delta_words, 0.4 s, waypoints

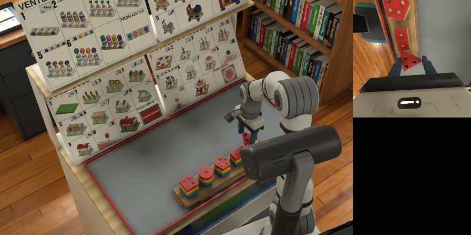R 213 1336 1125, -1 100 0, -55 0 84, 54. Base. Camera 2299, -2 74 68, 100 3 0

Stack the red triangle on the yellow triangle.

R right 27 down 9 away 4 ccw 1 tipright 1 close 4 B500500500
